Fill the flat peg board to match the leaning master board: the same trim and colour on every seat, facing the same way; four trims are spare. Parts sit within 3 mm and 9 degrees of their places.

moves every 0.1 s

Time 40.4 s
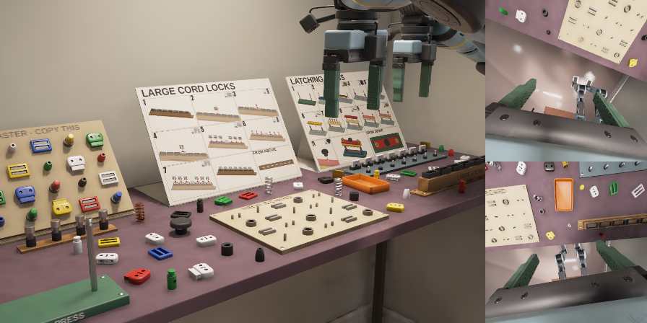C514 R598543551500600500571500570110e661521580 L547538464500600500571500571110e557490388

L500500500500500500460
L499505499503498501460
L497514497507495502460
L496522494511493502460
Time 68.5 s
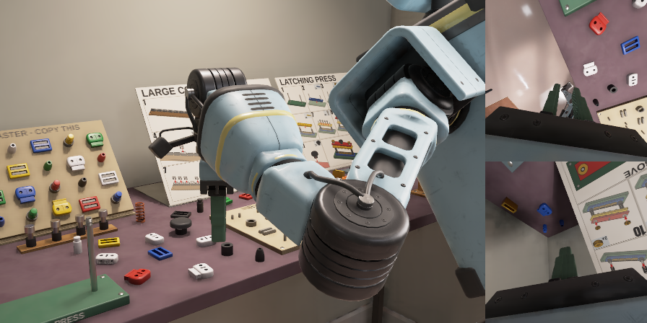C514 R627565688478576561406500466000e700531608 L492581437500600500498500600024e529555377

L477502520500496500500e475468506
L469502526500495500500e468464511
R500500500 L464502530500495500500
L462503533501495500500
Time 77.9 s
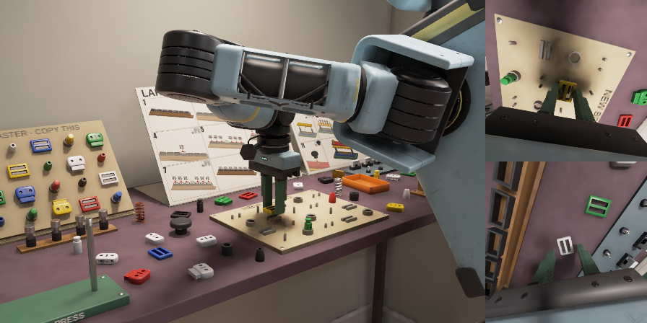C514 R640598618500600500403500524042e713533595 L517598512501600500439500579029e483518447

R501516501e499503501 L499508500
R500510500 L499505501
R500507500 L499504501
R500504500 L500504500
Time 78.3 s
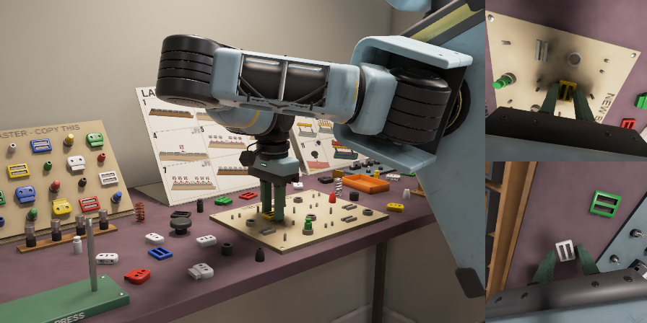C514 R640603618500600500403500524042e712533596 L517600512501600500439500579029e482520447

R500502500 L500504500
hold
hold
R500500500500500500479 L500500500500500500514
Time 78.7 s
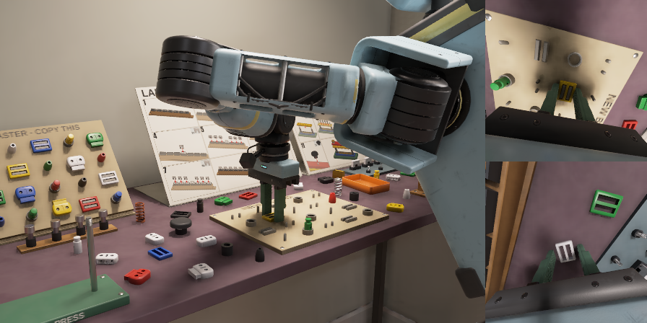C514 R640603618500600501403500524042e712533596 L517601512500600500439500579029e482520448

L500500500500500500510
hold
L500500500
R500499500 L500499500
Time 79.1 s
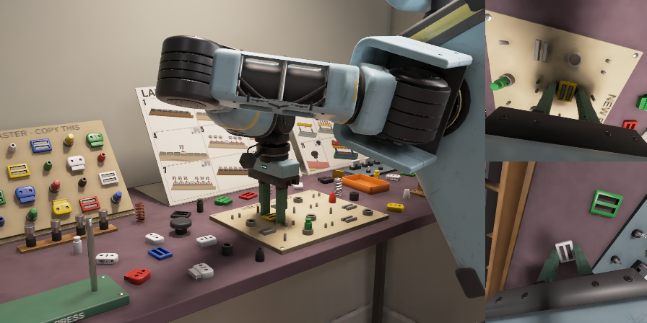C514 R640603618500600501403500524029e712533596 L517601512500600500439500579039e482520448

R500490500500500500491 L500492500
R499480500 L499484499
R498469498 L500475498e502490492
R497463496 L500470497e502489489
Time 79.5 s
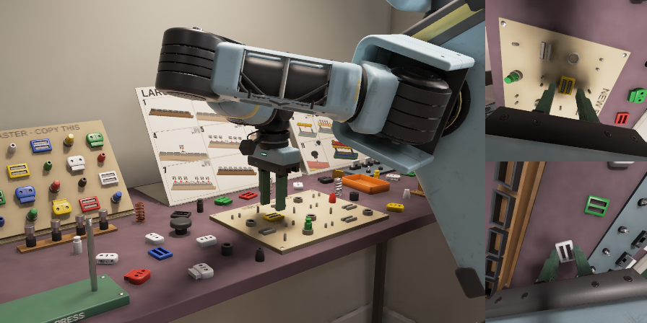C514 R640595618500600501403499524029e713533595 L517595511500600500439500579039e483517446

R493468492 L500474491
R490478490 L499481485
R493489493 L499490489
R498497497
